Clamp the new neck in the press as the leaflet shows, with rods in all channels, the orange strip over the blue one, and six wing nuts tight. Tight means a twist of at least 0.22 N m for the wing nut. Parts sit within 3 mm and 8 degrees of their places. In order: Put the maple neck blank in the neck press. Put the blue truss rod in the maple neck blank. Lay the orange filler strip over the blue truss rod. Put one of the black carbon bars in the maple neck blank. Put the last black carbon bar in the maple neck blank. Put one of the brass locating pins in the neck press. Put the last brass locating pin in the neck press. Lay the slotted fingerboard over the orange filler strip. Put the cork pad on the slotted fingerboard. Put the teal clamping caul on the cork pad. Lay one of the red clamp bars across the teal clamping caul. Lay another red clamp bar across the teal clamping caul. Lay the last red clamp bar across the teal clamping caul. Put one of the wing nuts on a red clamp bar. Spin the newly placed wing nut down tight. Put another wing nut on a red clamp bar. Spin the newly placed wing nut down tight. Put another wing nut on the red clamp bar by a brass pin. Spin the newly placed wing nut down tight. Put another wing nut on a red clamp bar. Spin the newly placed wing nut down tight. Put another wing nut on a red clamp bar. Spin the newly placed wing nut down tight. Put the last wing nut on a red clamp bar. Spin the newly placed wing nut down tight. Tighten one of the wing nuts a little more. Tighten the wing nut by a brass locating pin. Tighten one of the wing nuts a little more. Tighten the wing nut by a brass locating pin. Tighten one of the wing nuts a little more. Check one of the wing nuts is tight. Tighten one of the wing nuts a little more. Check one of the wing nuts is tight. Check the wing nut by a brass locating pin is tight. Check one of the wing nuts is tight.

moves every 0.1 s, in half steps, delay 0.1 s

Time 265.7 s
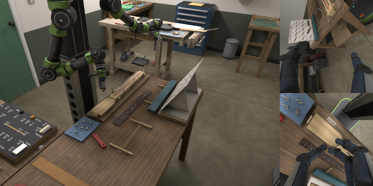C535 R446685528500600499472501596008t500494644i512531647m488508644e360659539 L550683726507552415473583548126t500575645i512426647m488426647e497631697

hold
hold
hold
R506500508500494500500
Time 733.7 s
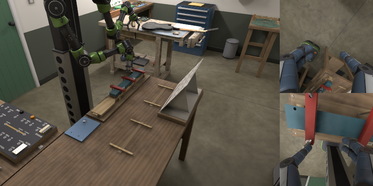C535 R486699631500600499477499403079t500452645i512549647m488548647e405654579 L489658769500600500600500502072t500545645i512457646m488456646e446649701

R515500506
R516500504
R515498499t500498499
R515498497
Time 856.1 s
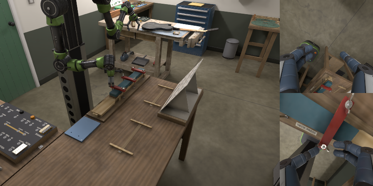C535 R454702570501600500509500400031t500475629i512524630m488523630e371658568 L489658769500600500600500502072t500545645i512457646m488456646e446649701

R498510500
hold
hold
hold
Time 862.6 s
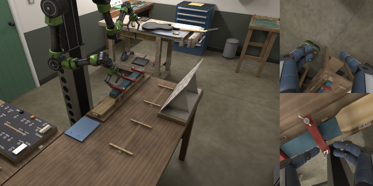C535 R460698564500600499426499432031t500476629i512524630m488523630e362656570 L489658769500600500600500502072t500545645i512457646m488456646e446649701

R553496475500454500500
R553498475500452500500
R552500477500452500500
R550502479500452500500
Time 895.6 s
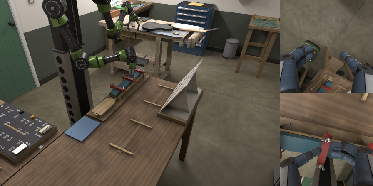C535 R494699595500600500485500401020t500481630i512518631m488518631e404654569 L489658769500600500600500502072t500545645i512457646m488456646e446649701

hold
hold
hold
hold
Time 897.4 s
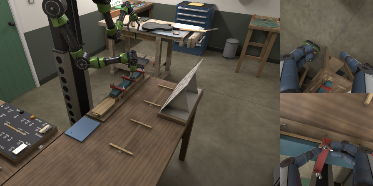C535 R495704594500600500487500401020t500481630i512518631m488518631e406654569 L489658769500600500600500502072t500545645i512457646m488456646e446649701

R496498501500518500500t500507496i500495498m500495498
R498498502500520500500t500503498i500498499m500498499
R498498500500520500500t500507497i500495498m500495498
R498498500500520500500t500509495i500493497m500493497
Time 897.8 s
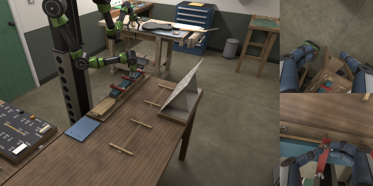C535 R495704595500600500478500402012t500485627i512515630m488515629e405654569 L489658769500600500600500502072t500545645i512457646m488456646e446649701

R498498500500520500500t500507497i500494498m500494498
R500498498500520498500t500495503i500503502m500503502
R500498498500520498500t500492505
R500498498500522498500t500491506i500504503
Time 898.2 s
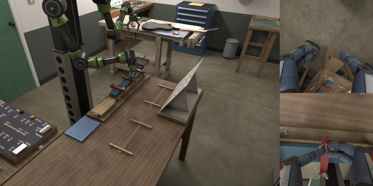C535 R495704595500600500467500406004t500490626i512512629m488510628e403655569 L489658769500600500600500502072t500545645i512457646m488456646e446649701

R500500500500522500500t500492504i500504502
R500500500500520500500t500493504i500504502
R500502500500516500500t500495502
R500502500500512500500
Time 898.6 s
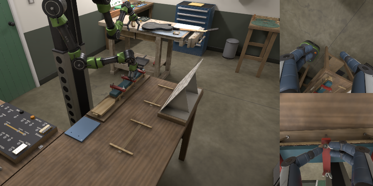C535 R495704595500600500456500410015t500483630i512514631m488515630e401655569 L489658769500600500600500502072t500545645i512457646m488456646e446649701

R500500498500510500500
R500500498500508500500
R498500498500508500500t500500501
R498500498500508500500t500501500
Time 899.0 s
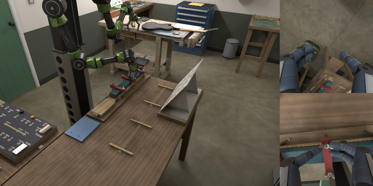C535 R495704595500600500451500413018t500480631i512515631m488515630e401655569 L489658769500600500600500502072t500545645i512457646m488456646e446649701

R498502498500508500500t500502499
R498502498500508500500t500503498
R497502497500508500500t500504498
R497500497500508500500
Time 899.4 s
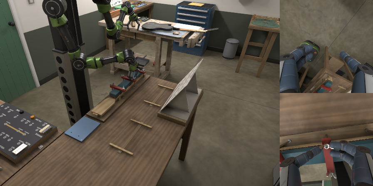C535 R495704595500600500448500415018t500480631i512516631m488515630e400656569 L489658769500600500600500502072t500545645i512457646m488456646e446649701

R497500497500508500500t500504498i500501500
R497500497500508500500t500505498
R497502497500508500500i500500501
R497500497500508500500t500505497i500500501
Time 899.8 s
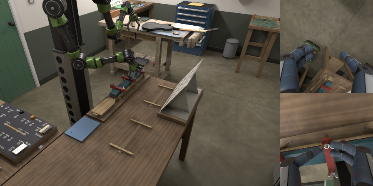C535 R495704595500600499444500417017t500481631i512516631m488515630e400656569 L489658769500600500600500502072t500545645i512457646m488456646e446649701

R497500497500508500500t500505497i500499500
R497500497500508500500t500506497
R497500497502508500500
R497500497502508500500t500506497
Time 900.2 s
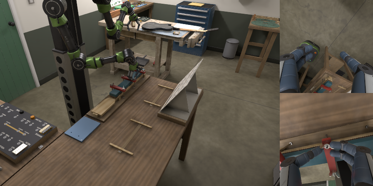C535 R495704595500600499441499419016t500482630i512516631m488515630e399656569 L489658769500600500600500502072t500545645i512457646m488456646e446649701

R495500495500512500500i500498500
R495500495500516500500t500506497
R497500495500520500500
R497502497500522500500i500498500
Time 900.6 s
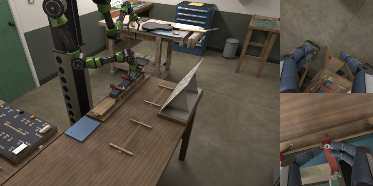C535 R495704596500600499436499423016t500483630i512516631m488515630e399656569 L489658769500600500600500502072t500545645i512457646m488456646e446649701

R497500497500522500500t500506496
R497500497500522498500t500507496
R497500495500522498500i500497499
R497498497500496500500
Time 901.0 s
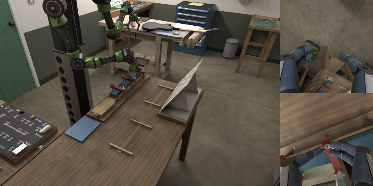C535 R496704596500600499428499430016t500483630i512516631m488515630e398656570 L489658769500600500600500502072t500545645i512457646m488456646e446649701

Ri500496499
Rt500508496
R497500497
hold
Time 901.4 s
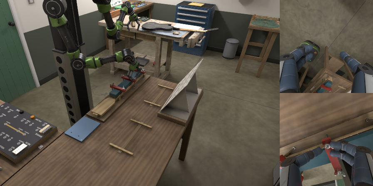C535 R496704596500600499430499429015t500483630i512516631m488515630e398656570 L489658769500600500600500502072t500545645i512457646m488456646e446649700

Ri500495498
R497500497500506500500
R497500497500510500500
R496500499500514500500
R496500499502514500500i500494498
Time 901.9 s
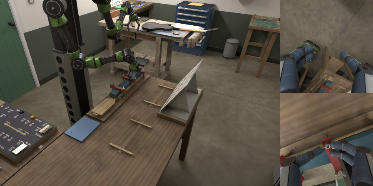C535 R496704596500600499428499430015t500484630i512517631m488515630e398656570 L489658769500600500600500502072t500545645i512457646m488456646e446649700

hold
hold
R496498499500498500500i500493498
Ri500492497
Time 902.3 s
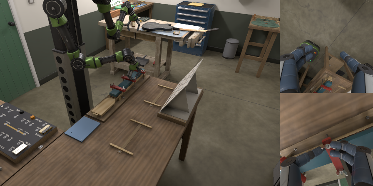C535 R496704596500600499426499433015t500484630i512517631m488515630e398656570 L489658769500600500600500502072t500545645i512457646m488456646e446649701

hold
Rt500507496
hold
Ri500491496
hold
hold
hold
Ri500490496
hold
Ri500490495
Ri500490495
hold
Ri500489495
hold
hold
hold
hold
Ri500489494
Ri500488494
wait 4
R496498499500488498500t500504496i500491494m500503500
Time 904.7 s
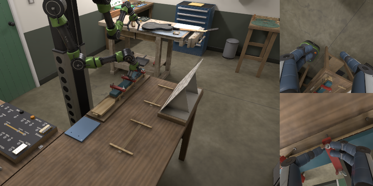C535 R496704596499600499428499431014t500484629i512516631m488515630e398656570 L489658769500600500600500502072t500545645i512457646m488456646e446649701

R494498499500474498500t500503496i500492494
R493498496500464500500
R495494497500462500500t500502497
R495486497500466500500i500495496
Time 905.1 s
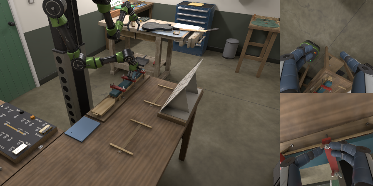C535 R495704596500600499439499421014t500485627i512514629m488517630e399656570 L489658769500600500600500502072t500545645i512457646m488456646e446649701

R496480499500474500500t500499500i500496497
R496476499500478500500t500498501i500499499
R498476500500482500500t500496503i500505503
R503478507500482500500i500507504
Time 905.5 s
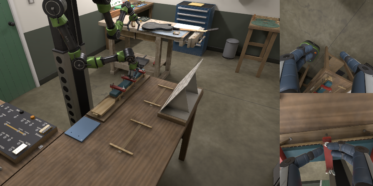C535 R495701596500600499452499412013t500484627i512510626m488518630e401655569 L489658769500600500600500502072t500545645i512457646m488456646e446649701

R510482519500482500500t500497502i500507504
R522488540500480500500
R536492559500480500500t500499501
R546494576500480500500
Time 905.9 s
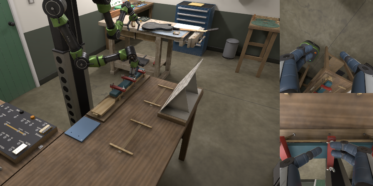C535 R498698600500600499462499407019t500481629i512517630m488518630e405654570 L489658769500600500600500502072t500545645i512457646m488456646e446649701

R554494588500480500500
R558494595500482500500
R560494596500482498500
R555494591502480498500
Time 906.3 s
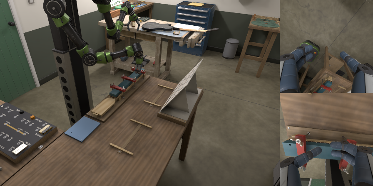C535 R507698614500600498473498404020t500481630i512518630m488518630e417649576 L489658769500600500600500502072t500545645i512457646m488456646e446649701

R549498581502480498500
R539502564502480498500
R527508545500482498500
R513506525
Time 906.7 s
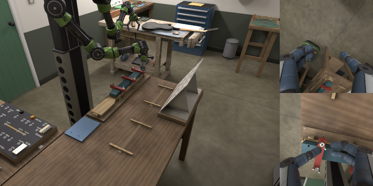C535 R516698627500600499484499401020t500481630i512518630m488518630e429642583 L489658769500600500600500502072t500545645i512457646m488456646e446649700

R504504511500494500500
hold
hold
hold
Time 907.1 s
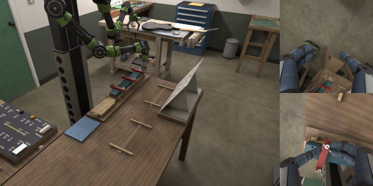C535 R517699630500600499488499401020t500481630i512518630m488518630e433639585 L489658769500600500600500502072t500545645i512457646m488456646e446649700

hold
R498500498500498498500
R499504496500496498500
R497508493500494500500
R497510493
R497512495
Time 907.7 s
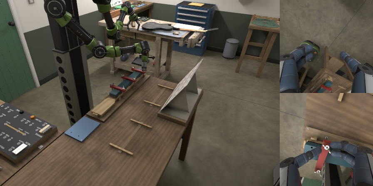C535 R517700629501600499490499401020t500481630i512518630m488518630e433639585 L489658769500600500600500502072t500545645i512457646m488456646e446649700

R497514497
R496514499
R496512499
R498510500
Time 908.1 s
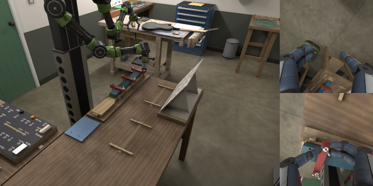C535 R517702629500600499491499400020t500481630i512518630m488518630e433638585 L489658769500600500600500502072t500545645i512457646m488456646e446649700

hold
hold
R496500499
hold
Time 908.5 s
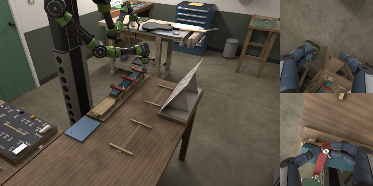C535 R517704629500600499491499400020t500481630i512518630m488518630e434638585 L489658769500600500600500502072t500545645i512457646m488456646e446649700

hold
Rt500501500
R498498498500506500500t500502499i500499500m500499500
R498498498500514498500t500509496i500494498m500494498
R497498497500518498500t500502499i500499500m500499500
R497498497500520498500t500509495i500494497m500494497
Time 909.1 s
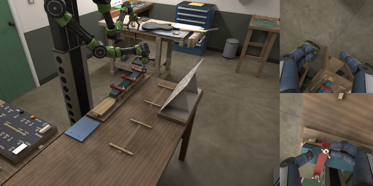C535 R517704629500600499488499401017t500482629i512516630m488517630e433639585 L489658769500600500600500502072t500545645i512457646m488456646e446649700

R497498495500520500500t500514491i500492496m500491496
R497498495500520500500
R499498496500520500500t500511494i500495498m500492497
R499496496502520500500t500506498i500500501m500495498
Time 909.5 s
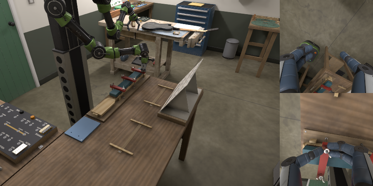C535 R517704629500600499477499403007t500487627i512509626m488514629e431640584 L489658769500600500600500502072t500545645i512457646m488456646e446649701

R497496495502518498500t500503499i500503502m500497499
Rt500501500i500504503m500498499
R497498495500510498500t500501500i500505503
R497498495500508500500t500501500m500499500
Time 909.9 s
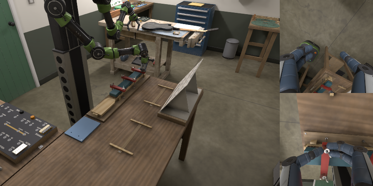C535 R517704629500600499468499405009t500486628i512510628m488514630e429641584 L489658769500600500600500502072t500545645i512457646m488456646e446649700

R497498495500508500500t500501500i500503501
R497500495500508500500t500501500i500502501m500500499
R497500495500512500500m500500499
R497502495500516500500t500501500
